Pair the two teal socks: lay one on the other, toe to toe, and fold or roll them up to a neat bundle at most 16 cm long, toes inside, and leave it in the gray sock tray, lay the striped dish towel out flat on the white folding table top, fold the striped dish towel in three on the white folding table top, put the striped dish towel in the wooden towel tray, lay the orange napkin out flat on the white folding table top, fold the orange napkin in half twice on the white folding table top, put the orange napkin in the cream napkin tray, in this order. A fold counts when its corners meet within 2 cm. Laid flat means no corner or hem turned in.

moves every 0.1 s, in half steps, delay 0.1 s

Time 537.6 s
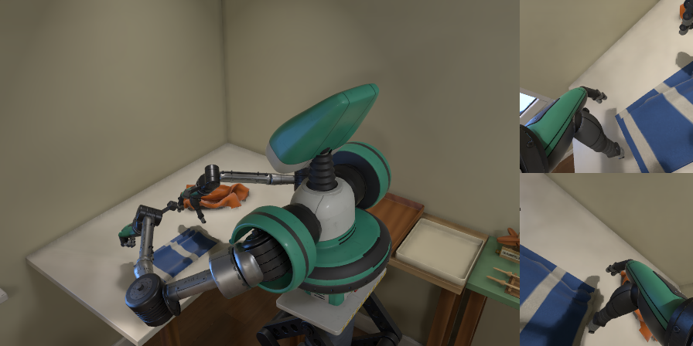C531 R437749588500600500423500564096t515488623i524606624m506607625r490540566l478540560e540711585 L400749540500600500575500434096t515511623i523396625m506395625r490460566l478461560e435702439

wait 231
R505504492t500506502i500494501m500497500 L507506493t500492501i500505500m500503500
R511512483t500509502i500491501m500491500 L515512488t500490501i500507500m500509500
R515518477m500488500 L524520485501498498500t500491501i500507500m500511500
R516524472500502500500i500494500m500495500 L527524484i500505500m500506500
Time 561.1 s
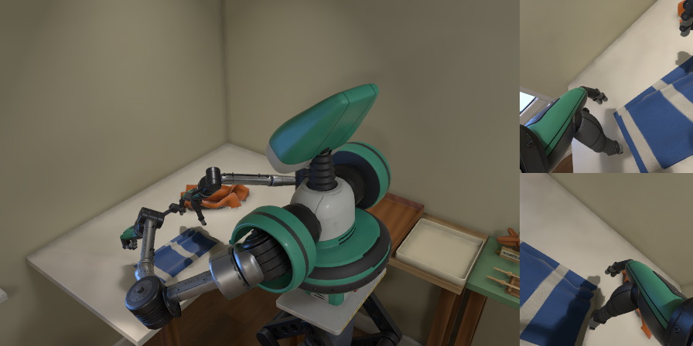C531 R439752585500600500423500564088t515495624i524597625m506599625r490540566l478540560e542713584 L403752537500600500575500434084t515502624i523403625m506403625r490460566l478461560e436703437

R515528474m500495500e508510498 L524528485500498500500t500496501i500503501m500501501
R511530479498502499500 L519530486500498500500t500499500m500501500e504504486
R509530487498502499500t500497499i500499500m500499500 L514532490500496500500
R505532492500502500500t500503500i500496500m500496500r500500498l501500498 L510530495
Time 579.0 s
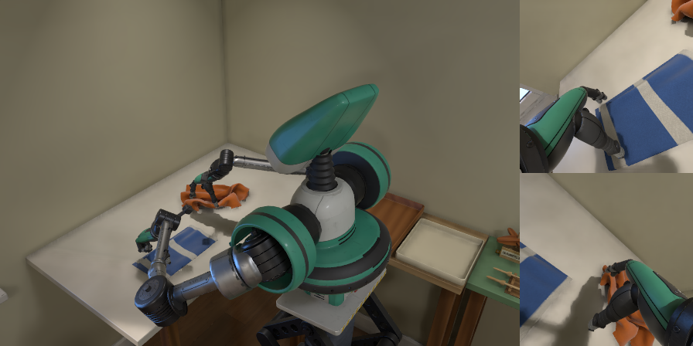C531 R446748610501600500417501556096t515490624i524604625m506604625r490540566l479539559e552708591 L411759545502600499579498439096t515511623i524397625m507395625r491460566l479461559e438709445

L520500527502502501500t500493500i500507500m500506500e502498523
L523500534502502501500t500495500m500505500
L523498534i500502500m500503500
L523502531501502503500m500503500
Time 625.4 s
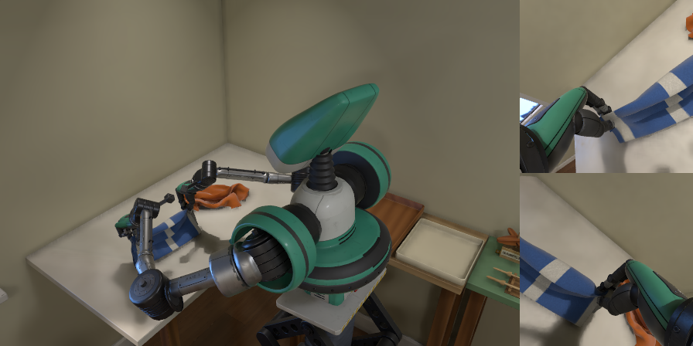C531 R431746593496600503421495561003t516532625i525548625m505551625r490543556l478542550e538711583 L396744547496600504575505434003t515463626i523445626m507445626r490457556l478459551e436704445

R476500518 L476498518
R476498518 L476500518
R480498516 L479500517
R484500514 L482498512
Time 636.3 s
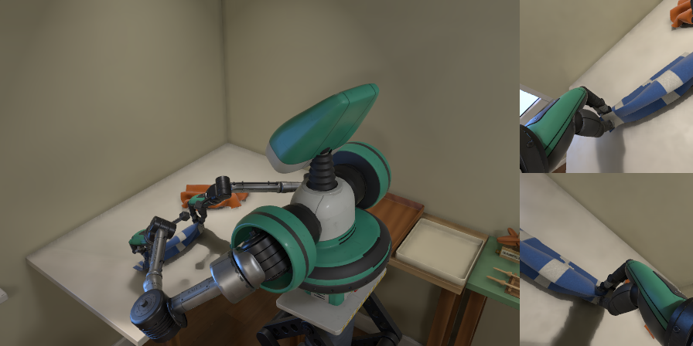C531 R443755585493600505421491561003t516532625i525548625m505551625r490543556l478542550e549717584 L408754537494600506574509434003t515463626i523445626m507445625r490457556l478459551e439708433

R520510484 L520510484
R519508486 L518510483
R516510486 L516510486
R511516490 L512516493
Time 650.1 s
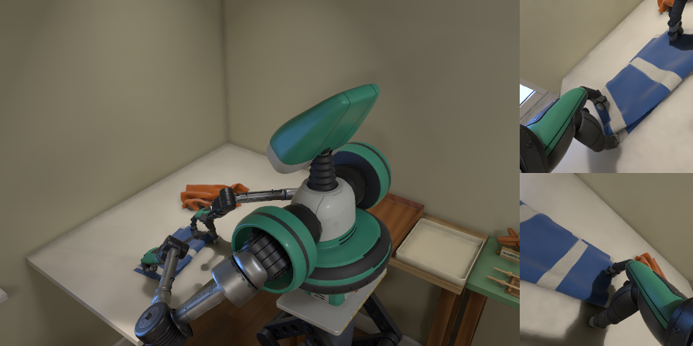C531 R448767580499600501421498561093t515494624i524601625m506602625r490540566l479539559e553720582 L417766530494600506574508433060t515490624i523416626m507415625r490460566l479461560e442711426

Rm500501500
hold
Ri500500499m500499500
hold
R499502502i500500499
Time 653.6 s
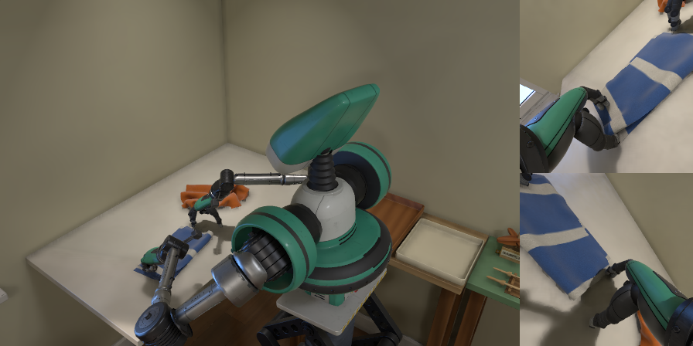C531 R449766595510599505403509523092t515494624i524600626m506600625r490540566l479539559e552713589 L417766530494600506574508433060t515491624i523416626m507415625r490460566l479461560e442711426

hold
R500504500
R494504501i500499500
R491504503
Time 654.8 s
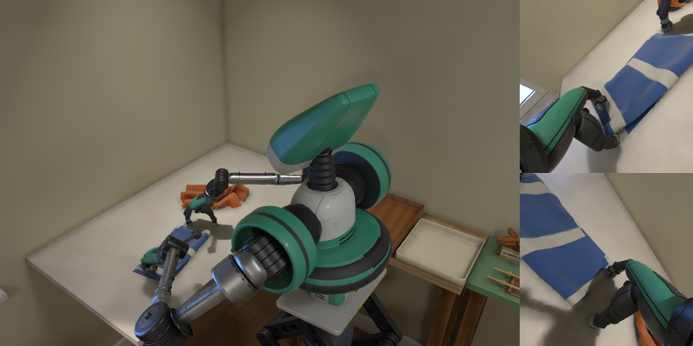C531 R444766597511599504403509523092t515494624i524600625m506600625r490540566l479539559e547712587 L417766530494600506574508433060t515491624i523416626m507415625r490460566l479461560e442711426

R488504504i500502500
R491504503
R493504503
hold
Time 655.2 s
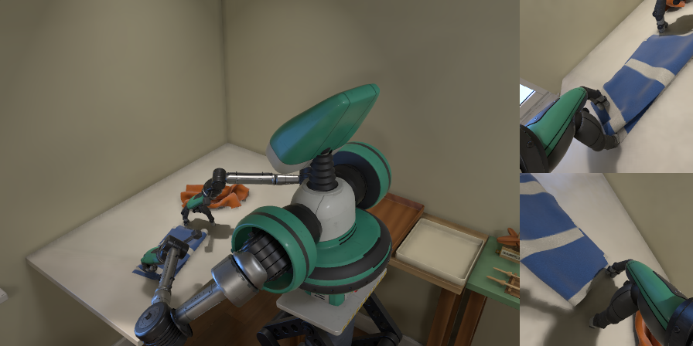C531 R442766598511599505403509523092t515494624i524601625m506600625r490540566l479539559e545712586 L417766530494600506574508433060t515491624i523416626m507415625r490460566l479461560e442711426

hold
Lt500501501
hold
Rt500501500
R500494500t500507500i500494500m500494500
R500480500498502499500t500513500i500488500m500488500 L499506502498500499500
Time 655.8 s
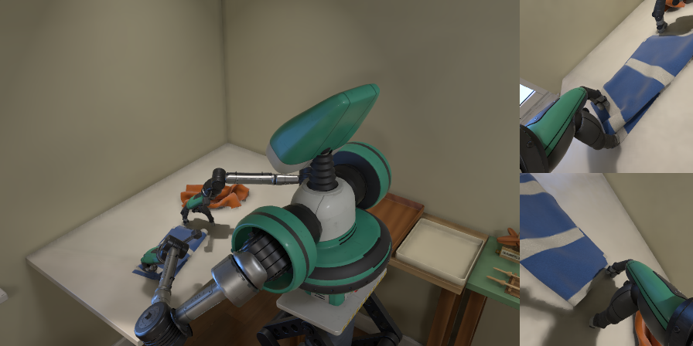C531 R442765598511599505403509523089t515496624i524600625m506599625r490540566l479539559e545712587 L417766530494600506574508433060t515491625i523416626m507415625r490460566l479461560e442711426

R499468502497504501500t500513500i500488500m500488500 L499506502496500495500
R500464500497504501500t500512500i500489500m500488500 L500508500494500494500t501500499
R504472498499504502500t500513500i500488500m500488500 L498506499496500495500
R510486492499506502500t500506500i500488500m500488500
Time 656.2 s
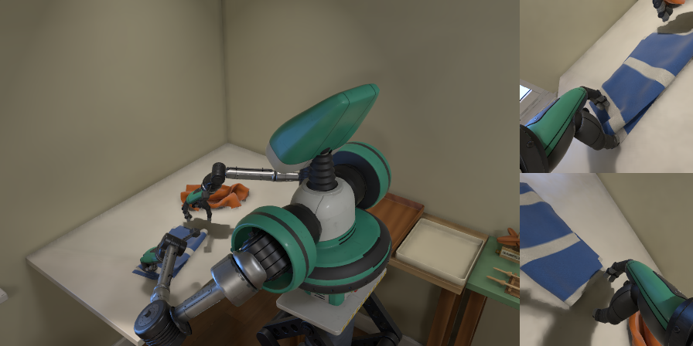C531 R442759598510599503404509525061t515510624i524586625m506585625r490540566l479539559e545710588 L417766530498600503574504433060t514491625i523416626m507415625r490460566l479461560e442711427

R520498484499506502500t500504500i500495500m500495500 Lt501497500i500502500m500504500
R529500478497504501500t500503500i500496500m500496500 Lt501492500i500505500m500506500r500500497l500500498
R537500472496504502500 Ll501500497
R543500466498504503500t500499500i500499500m500499500 Lt500494500r500500497
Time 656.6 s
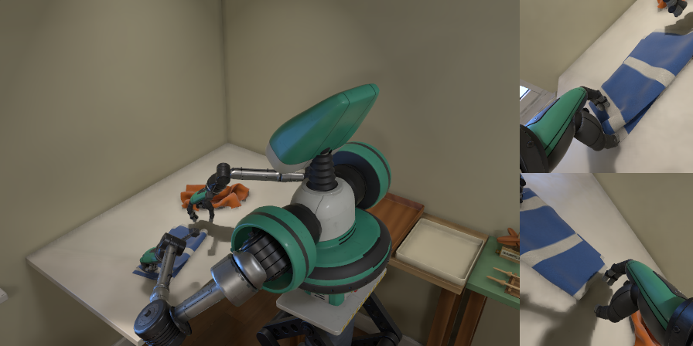C531 R447758594509600501405508529045t515516624i524577625m506576625r490540566l479539559e550711589 L417766530498600503574503433054t515488624i523419626m507419625r490460564l479461559e441711427

R546500463499504502500t501505499i500496499m500496499r500500499l500500499 Li500503500m500504500r500500497l501500497
R544500462497504501500t500502500i500499500m500499500r500500501l500500501
R541502460496504502500t500505500i500498500m500498500r500500499l500501500 Lt500499500r500499499l500499499
R535502461497504501500t500499500i500501500m500502500r500500501l500500501 Li500502500m500502500
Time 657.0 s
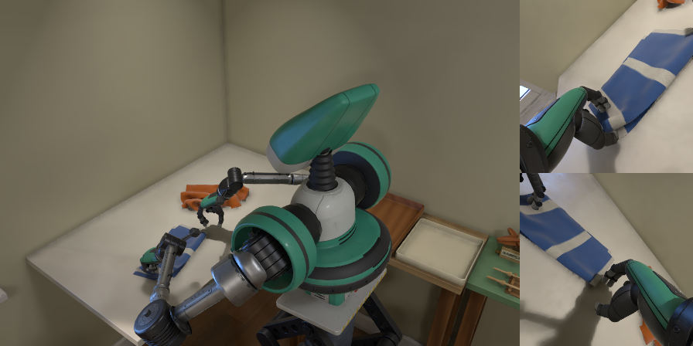C531 R457759585506600499406506532040t515520624i524574625m506574625r490540566l479539560e562714590 L417766530498600503574503433047t515484624i523422626m507423625r490460561l479461555e441711427

R524504463497504501500t500499500 Lr500500502l500499501
R511512462499506502500i500501500e505506496 Ll500500502
R500520467500506500500 Lr500500502
R493526478 Li500502499m500501500
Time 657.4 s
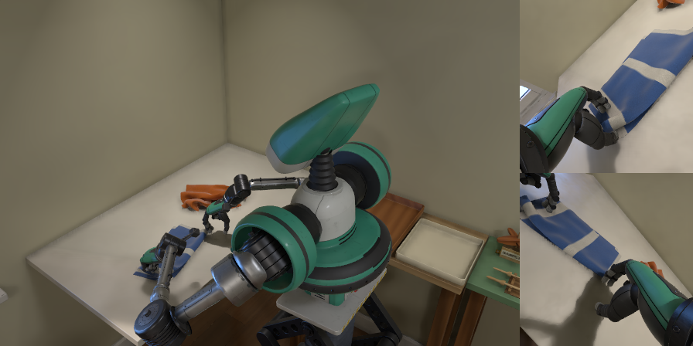C531 R461760578505600498407505536041t515519624i524575625m506575625r490540566l479539560e565715589 L417766530498600503574503433046t515484624i523423626m507424625r490460563l479460557e441711427

R493526488498502499500 Lr500500501l500500501
R494522498
R496514502 Lr500500501
hold
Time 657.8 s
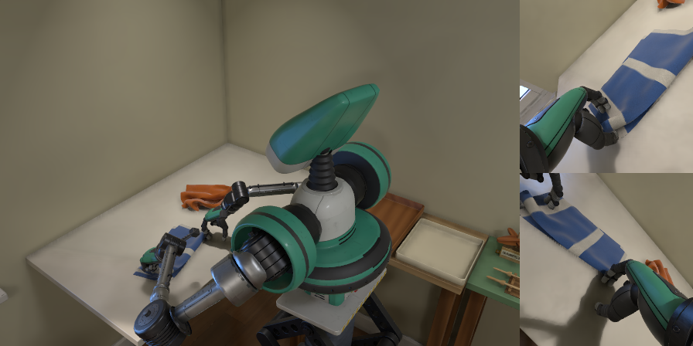C531 R459765576506600498407506537041t515519624i524575625m506575625r490540566l479539560e563717587 L417766530498600503574503433045t515484624i523425625m507424625r491459564l479460558e441711427

R500502500
hold
hold
R496500502
R491500503
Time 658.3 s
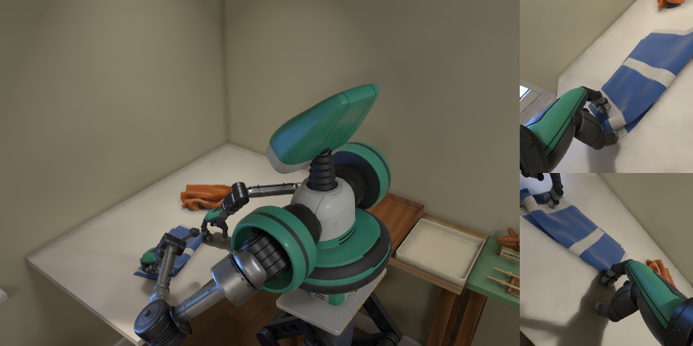C531 R459766576505600498407506537041t515519624i524575625m506575625r490540566l479539560e563718587 L417766530498600503574503433045t515484624i523425625m507424625r490459564l479460558e441711427

R483498504
R480498506 Ll500500501
R478498507
R476498508502500501500
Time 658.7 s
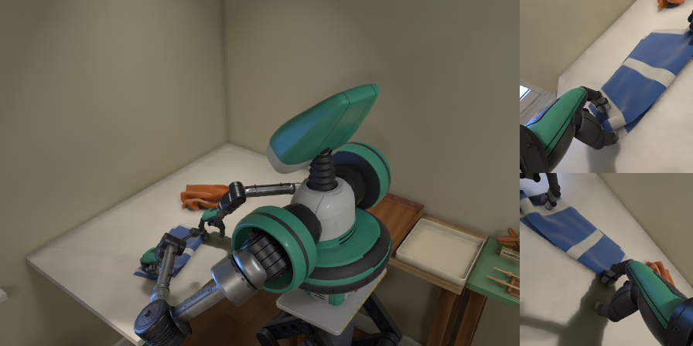C531 R456766577506600498407506537041t515519624i524575625m506575625r490540566l479539560e560718587 L417766530498600503574503433045t515484624i523425625m507424625r490459564l479460558e441711427

R476498508
R477500509
R476498508
R476498508
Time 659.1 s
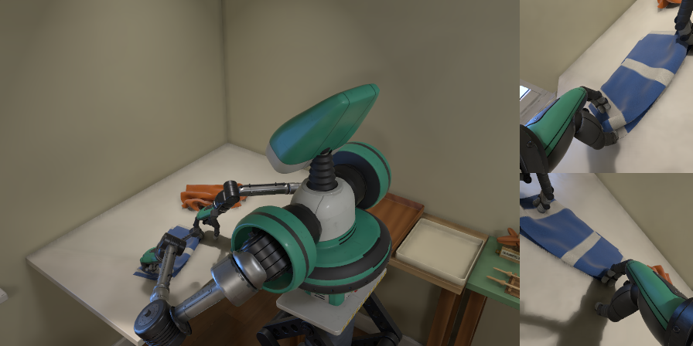C531 R451766579505600498407506537041t515519624i524575625m506575625r490540566l479539560e556718586 L417766530498600503574503433045t515484624i523425625m507424625r490459564l479460559e441711427

R477498509
R477498509
R480498509
R481498507
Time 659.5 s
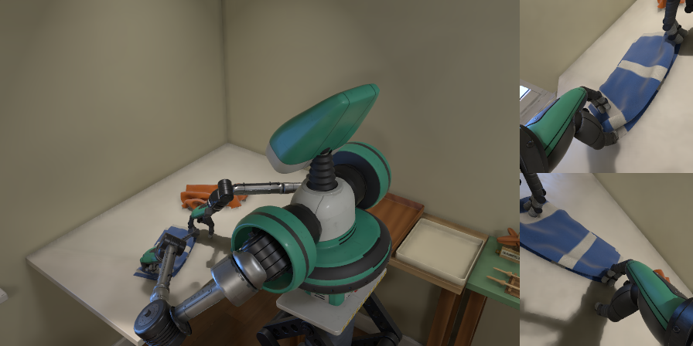C531 R445765581505600498407506537041t515519624i524575625m506575625r490540566l479539560e550717584 L417766530498600503574503433045t515484624i523425625m507424625r490459564l479460559e441711427

R484500506
R487498506
hold
hold
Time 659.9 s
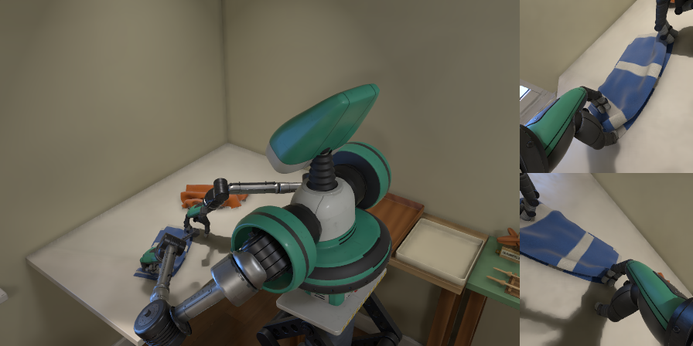C531 R442765582505600498407505537041t515519624i524575625m506575625r490540566l479539560e548717584 L417766530498600503574503433045t515484624i523425625m507424625r490459564l479460559e441711427

R500500500
R503492499502500501500t500506500i500494500m500495500
R504484498502498504500t500511500i500489500m500489500
R505480496503496507500t500511500i500488500m500489500
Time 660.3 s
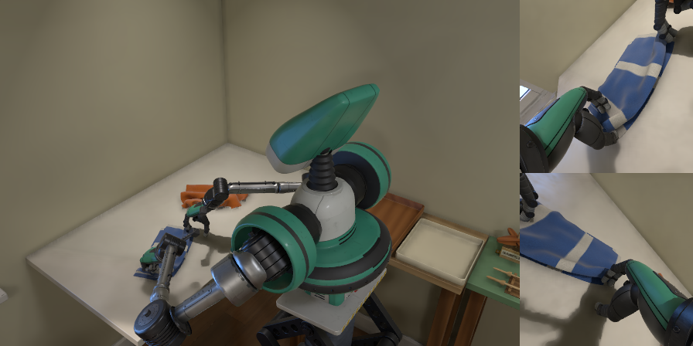C531 R442764582505600499407505537039t515520624i524574625m506575625r490540566l479539560e548717584 L417766530498600503574503433045t515484624i523425625m507424625r490459564l479460559e441711427

R505480496502494508500t500510500i500488500m500489500
R498486499503494509500t500508500i500495500m500496500
R489496502502492511500t500502500i500496500m500496500
R479500503502492511500t500503500i500498500m500496500
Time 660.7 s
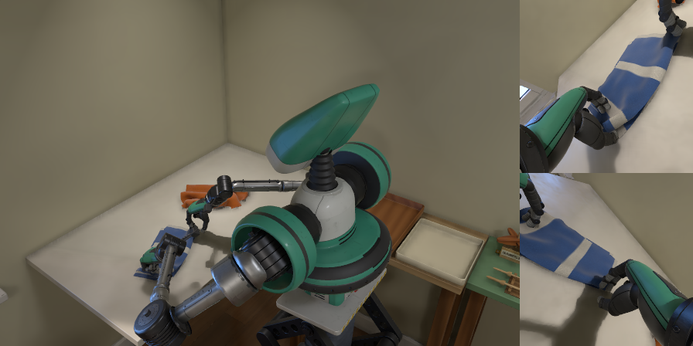C531 R443760581499600501406498534013t515533624i524560625m506562625r490540566l479539560e551717585 L417766530498600503574503433044t515484624i523425625m507424625r490459564l479460559e441711427

R471500505502492511500t500502499i500497499m500498499r500500499l500500499
R466500504502492511500t500501500i500499500m500499500r500500499
R465502506502492511500t500503499i499498499m500499499
R468502505504492512500t501508498i499496499m500496499r500500498l501501498
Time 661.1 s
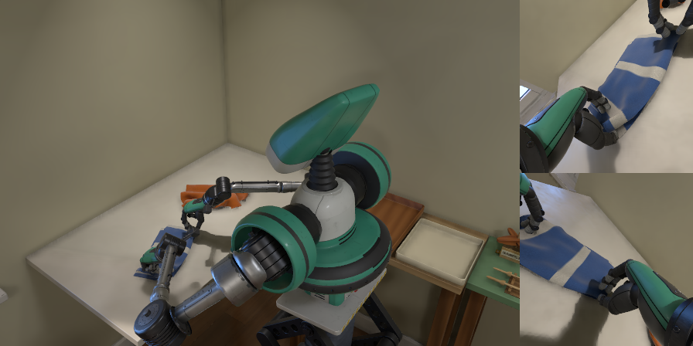C531 R436761583490599502404489527008t515535624i524557625m506559625r490540565l478539559e549717584 L417766530498600503574503433044t515484624i523425625m507424625r490459564l479460559e441711427

R473500504505492510500t500501500i500499500m500500501r500500501l501500500
R484504502503494509500t500504499i500498500m500499500r500500499l500500499
R493508500502496508500t499496502i501503501m500501501r500500502l500500501
R498516499r500500501l500500501
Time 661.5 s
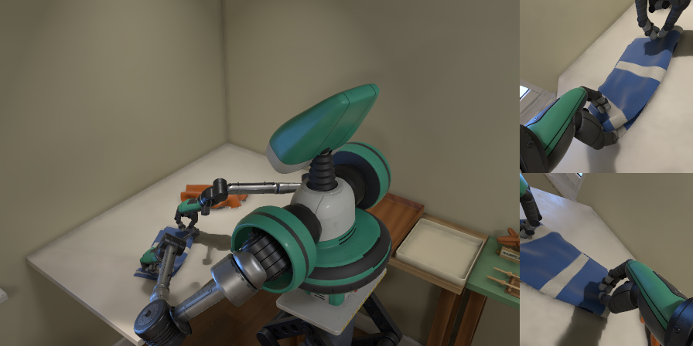C531 R431761583483598504404482522002t516539623i523555625m506558625r490540565l479539559e547717583 L417766530498600503574503433044t515484624i523425625m507424625r490459564l479460559e441711427

R500520500500498500500
R500520500i500501500
R500516500500500500500t500499500
hold
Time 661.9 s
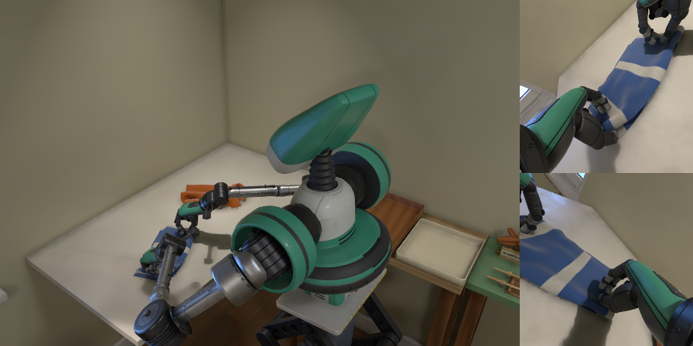C531 R430765583482598504404481520007t515536625i524558625m506558625r490540566l479539560e548719582 L417766530498600503574503433044t515484624i523425625m507424625r490459564l479460559e441711427

hold
R500502500
hold
hold
Rt501499500 L500504500
R498504499
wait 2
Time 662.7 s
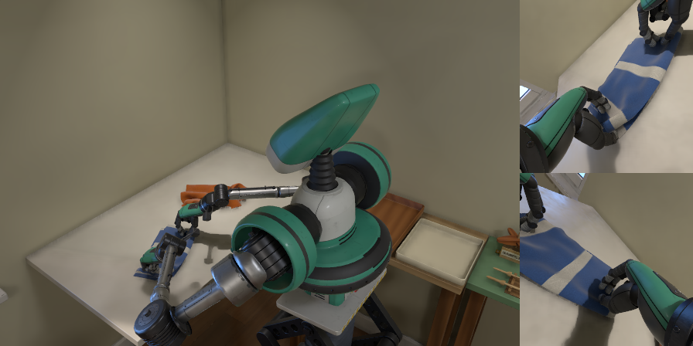C531 R430766583481598504404481520007t515536624i524558625m506558625r490540566l479539560e548719582 L417766530498600503574503433044t515484624i523425625m507424625r490459564l479460559e441711427

R500504500
L500506500
hold
Rt501498500
Rt502498501
R499504502
Rt502497501
hold
R497506501t501494501i500503500m500503500
R493506500497500493500t501491501i500505500m500506500 L494504501498492499500t500501500i500498500m500499500r500500501
R489504502497500486500t501491501i500505500m500505500 L489504502498486499500t500503500i500495500m500495500
R492504502t501491500 L489504502t500505500i500493500m500493500r500501502l500501501
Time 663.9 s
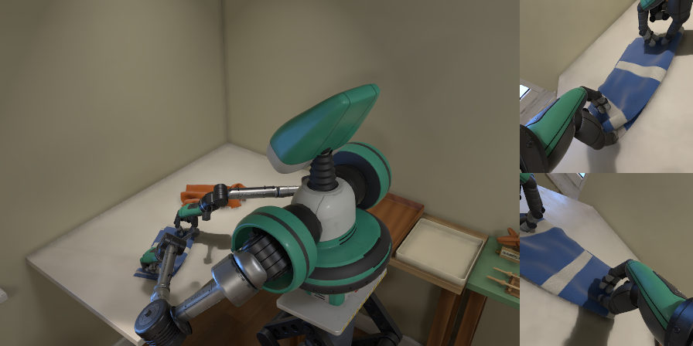C531 R430766583484599503403484520013t515533624i524561625m506562625r490540566l479539560e545718582 L416767530499600502577502436045t515485624i523424625m507425625r490459565l479460559e442712429

L494504501500496500500i500494501m500492501
R500506500 L498504499t500503500i500495501m499494501
Rt501495501 Lm499495501
Rt501496501
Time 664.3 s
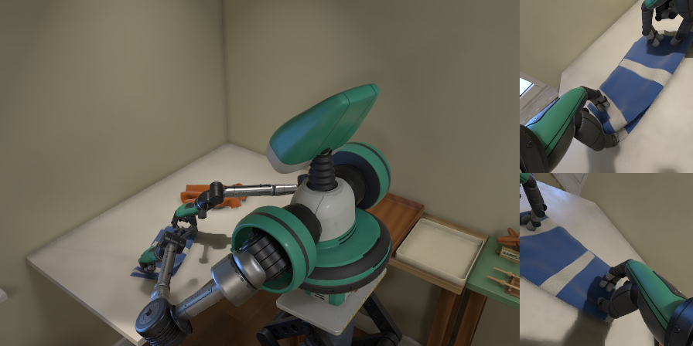C531 R429766583487599503403487520019t515529624i524563625m506563625r490540566l479539560e544717582 L415767531499600502579502438055t515488624i523418626m507418625r491460566l479461560e442712429

Li501498500m500497501
Rt501497502
Li501499500
Rt501493501i500505500m500505500 Lt500505500i500497499m500494500
R496506502499500494500t501491501 L493504500498492499500t500508500i500495499m500491500
R491506503498500492500t501490500m500505500 L487506501498486499500t500509500i500496500m500490500
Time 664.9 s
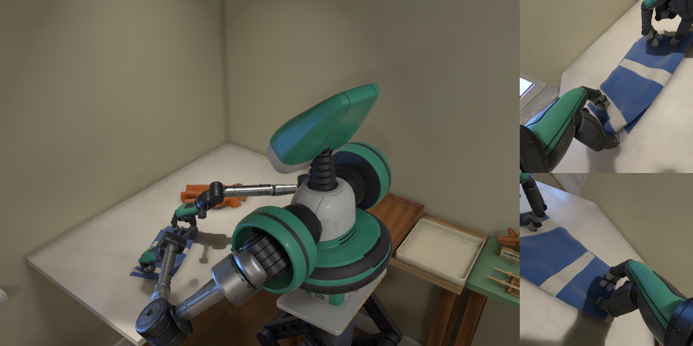C531 R429766583487599503403487520022t515528624i524565625m506565625r490540566l479539560e543717582 L415766531498600502579503439062t515491624i524414625m506415625r491460566l479461560e442712429

R492506502m500502500 L489504502498490499500t500507500
hold
L498504499
R502504501t501496501 Lt500496500i499501500m500500501r500500499
Lt500489500i499504500m500505500r500499498l500499498
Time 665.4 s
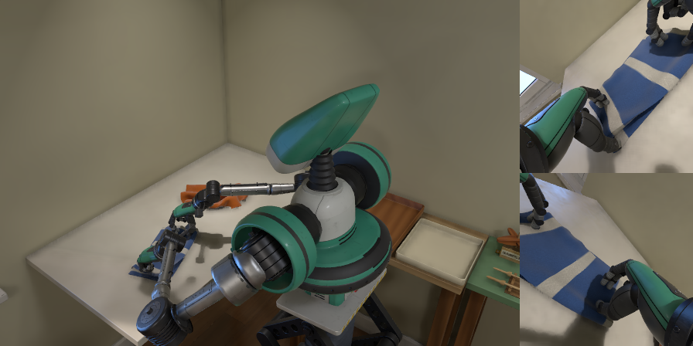C531 R427766584490600502403490520031t515523624i524568625m506569625r490540566l479539560e541716581 L414767531499600502583502444073t515498624i524411626m506409625r491460566l479461560e442713431

Rt501497501 Lt501483500i499507500m500508500r500500497l501500497
Rt500498501 Lt501483500i500508500m500509500r500500497l501500497
Lt501490500i500506500m500507500r500500497l501500497
Li500505500m500506500r500500497
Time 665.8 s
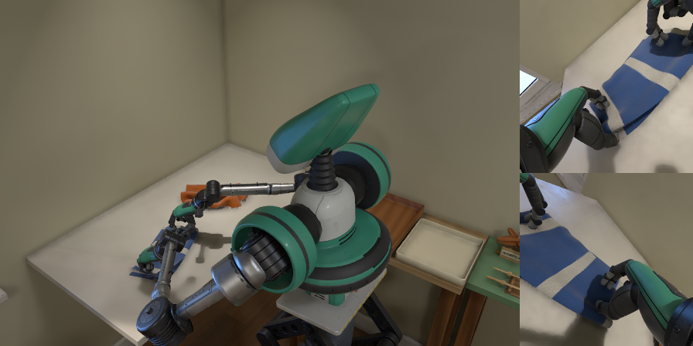C531 R427766584490600502403490520031t515523625i524568625m506569625r490540566l479539560e541716581 L414766531499600502583502444054t515485624i523417626m506415625r491460564l479461557e442712431

Rt500499500 Li500505500m500505500r500500497l500500498
R499506502t500494500i500505500m500505500 L498506499500496500500t500501500i500503500m500503500
R493506503499502497500t500493500i500506500 L491506499500488500500t499507500i500496500m500496500r499500501l500500501
R491504503t500492500 L488506500498486499500t500515500i500487500m500488500
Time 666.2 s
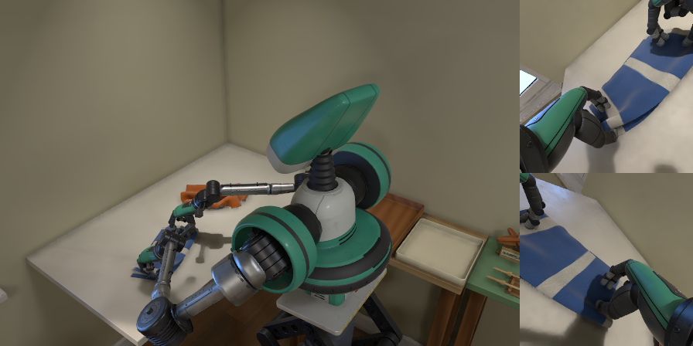C531 R427766584490600502403490520032t515523625i524569625m506569625r490540566l479539560e541716581 L414766531498600502583502445045t515481624i523422626m506421625r491460560l479461555e442713431

R493504503499500497500m500502500 Lt499518500i500484500m500484501r499499505l499499504
Lt500517499i500486499m500486500r500499504
L498504499t500513499i500490499m500490500
R502504501t500498500 Lt500508499i500495499m500492500r500500502l501500501
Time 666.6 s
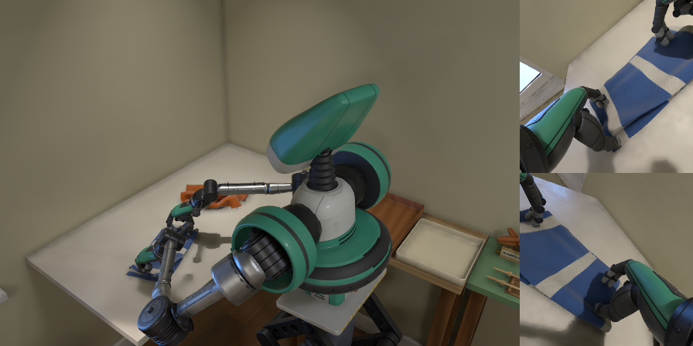C531 R426766584493600502402492521042t515517624i524574625m506574625r490540566l479539560e538715580 L412767531499600502586502450079t515500624i524405625m507407625r490459565l478460558e442713433

Li500501500l501501501
Rt500499500 Lt500499500
Lt500496501m499498501
R499504502t500494500i500505500m500505500 L496504500500496500500t500501501i500495501m499493501
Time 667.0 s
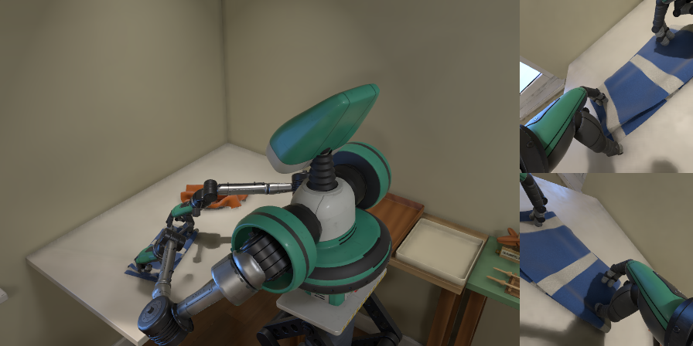C531 R426766584492600502402492521042t515517624i524574625m506574625r490540566l479539560e538715580 L412767531498600502586502450087t515505624i523405625m507402625r490460566l479461560e442713433

R493506503499500497500t500493500 L491504499498490499500m499492500
R491506503t500493500 L487504499498486499500t500503500i500496500m499492500
Rt500494500
R499504502 L496504500m499498500
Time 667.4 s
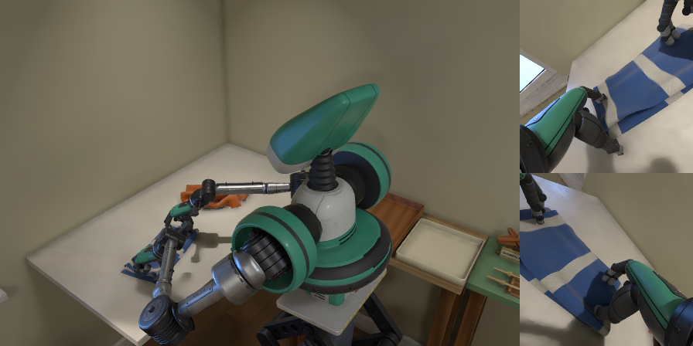C531 R425766584494600501402494521051t515513624i524579625m506579625r490540566l479539560e536715580 L410767531498600502590503456095t515507625i524399626m506395625r490460566l479461560e442714434

Rt500497500 Li500500499m499500500
Rt500498500
Lm499501500
Lm499502500
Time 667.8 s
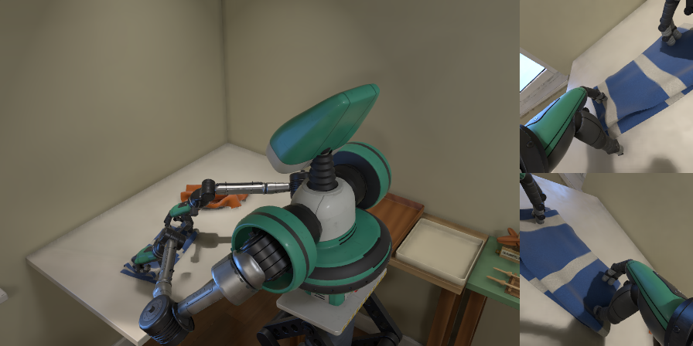C531 R425766584494600502402494521052t515512624i524579625m506579625r490540566l479539560e536715580 L410767531498600502590503456095t515507624i524399625m506395625r490460566l479461560e442714434

R500500500t500500501 L498500499t500496500i500506501m500504501
R500490500500502500500t500507500i500497500m500497499r500500499l500500499 L497488498499498497500t500490500i500512501m500510501
R501480503499504497500t500501500i499500500m500499500r499500500l500500501 L497476498498498496500t500489500i500514501m500513501
R499470502499504497500t500507500i500497500m500497500r500500499l500500499 L500466500498500496500t500490500i500511500m500511500
R500470500499504497500t499500500i500501500m500500501r500500501l500500501 L503466499498500496500t500489500i500510500m500511500
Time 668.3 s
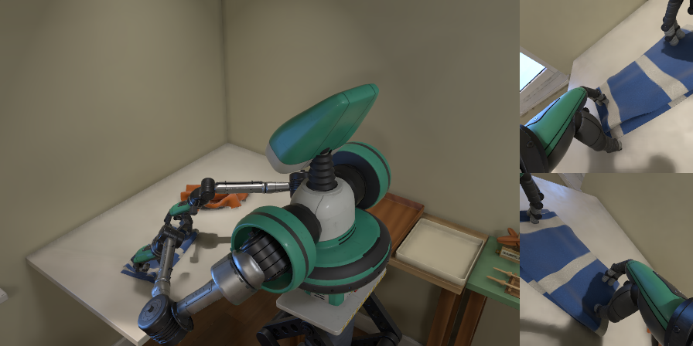C531 R425764584495600501403495522046t516516624i524577625m506577625r490540566l479539559e536714580 L410764531499600501590501456076t515498625i524410626m506404626r490460566l479461560e442713434

R506480499499506497500 L506480494t500488500i500510500m500511500
R510490499499508497500i500501500m500501500 L513490487499500497500t500489500i500505500m500512500
R518496498499508497500t500499500 L525496476t500497500i500505500m500510500
R528496494498508499500 L533496471498502499500t500498500i500503500
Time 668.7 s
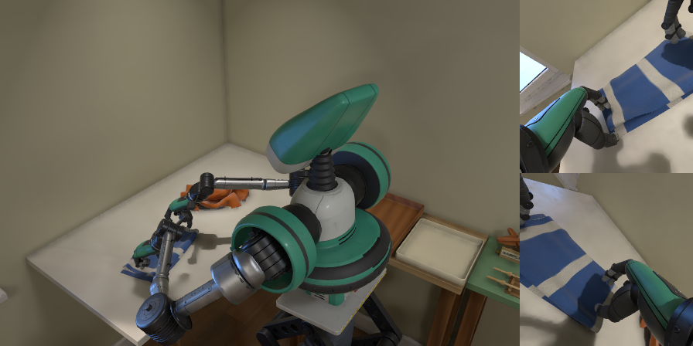C531 R426760584497600501404497527046t515516624i524578625m506577625r490540567l479539560e537713581 L412759529502600500590498456048t515484625i524422626m506420626r490460566l479461560e441712432

R533498493500510500500 L536498471498502499500t500500499m500501499
R534498491501510498500 L530502476499502497500t500493499i500504499m500503499r500500499l500500499
R533502490499512497500 L517514485499502497500t500498500i500501500m500501500r501500500l501500500
R528506490498512496500 L506522494498502496500t500496500i500503500m500503500r500500499l500500499
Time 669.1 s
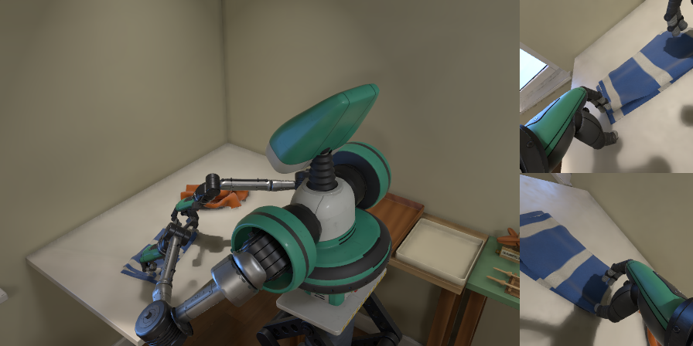C531 R433759583498600501406497533047t515516624i524578625m506577625r490540567l479539560e542715583 L419759524502600499589498455043t515482624i524425626m506424625r490460566l479461559e442712427

R519508493498510496500 L499530497498502496500t500501500i500499500m500500501r500500501l500500501
R509508497499506497500 L497528501t500501500
R503508499 L493520503500502500500m500499500
R501508498 L493512503
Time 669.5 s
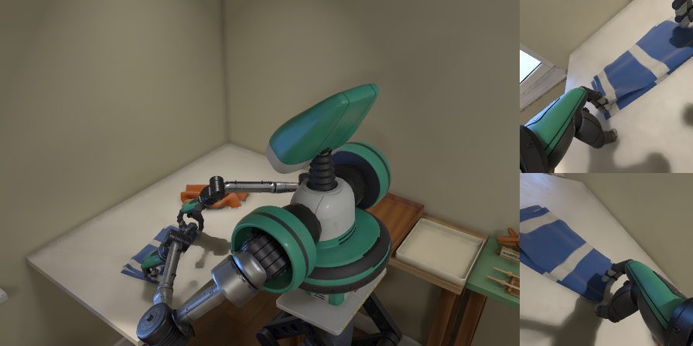C531 R437761581500600500408500540047t515516624i524578625m506577625r490540567l479539560e545717582 L419766523504600498589495454040t515481624i524426625m506425626r490460567l479461560e443713427

Lr500500499
L499502502
Li500498500e496496502
hold
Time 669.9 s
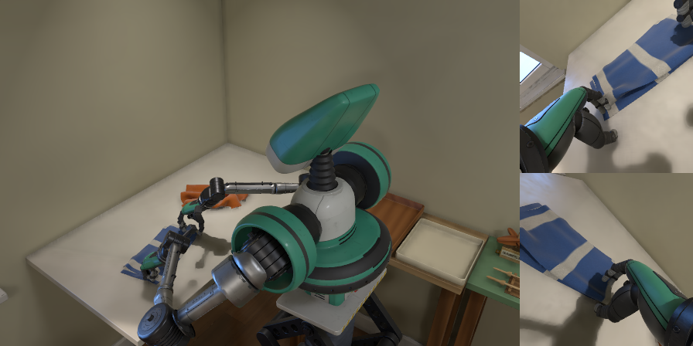C531 R437762581500600500408500540047t515516624i524578625m506577625r490540567l479539560e545717582 L418766523504600498588496453040t515481624i523426625m506426625r490460566l479461560e443713427

Lm500498500
Li501498501
R498502499
R497510501500502500500 Li501498501
R496516502
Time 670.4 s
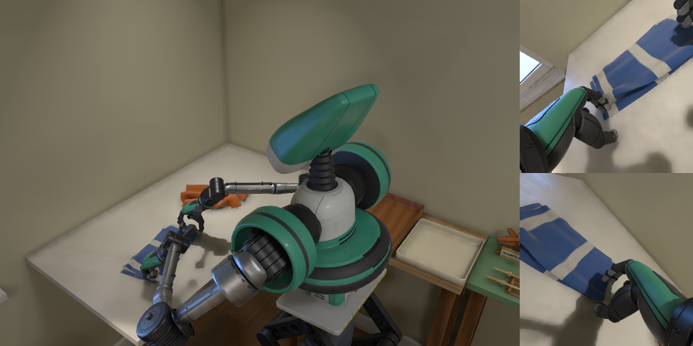C531 R437762581500600500408500540047t515516624i524578625m506577625r490540567l479539560e545717582 L418766523504600499588496454041t515481624i524426625m506424625r490460566l479461560e443713427

R496518502501500503500 Lm500501500
R496516502 Li500497500
hold
hold
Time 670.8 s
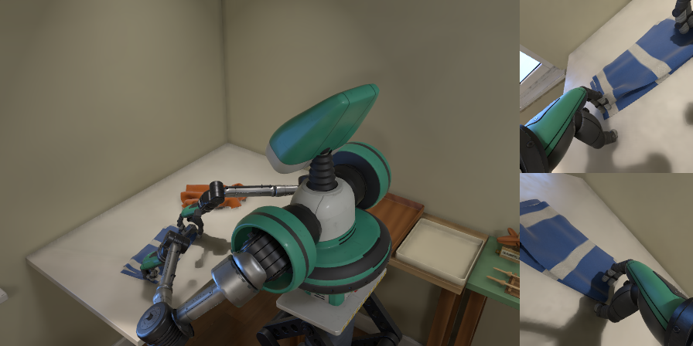C531 R436765582499600501409499541047t515516624i524578625m506577625r490540567l479539560e544718581 L418766523504600499588496454041t515481624i524426626m506425625r490460566l479461560e443713427

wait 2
Rt500504500i500496500m500496500
Rt500505500i500495500m500495500
Rm500495500
Rt500504500i500495500m500495500
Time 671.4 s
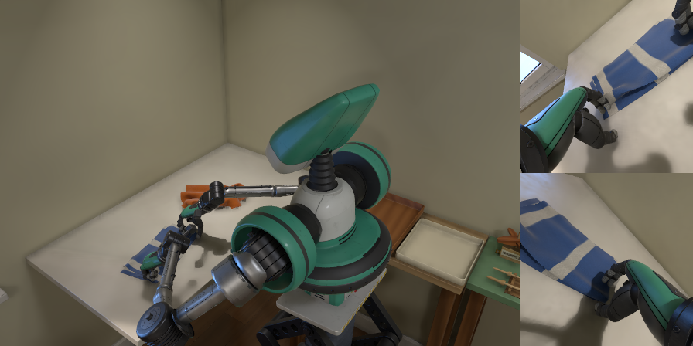C531 R436766582499600501409499541041t515519624i524575625m506574625r490540567l479539560e544718581 L418766524504600499588496453041t515481624i524425625m506425625r490460566l479461560e443713427

Rt500504500i500496500m500495500
Rt500504500i500496500m500495500
Rt500504500i500495500m500495500
Rt500504500m500495500
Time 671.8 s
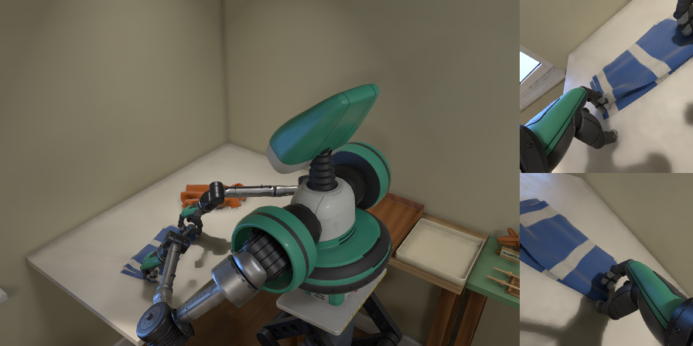C531 R436766582499600501409499541031t515524624i524570625m506568625r490540567l479539560e544718581 L418766524504600499588496453041t515481624i524425625m506425625r490460566l479461560e443713427

R500500500t500504500i500495500m500495500
Rt500504500i500495500m500495500
Rt500505500i500495500m500495500
Rt500505500i500495500m500495500
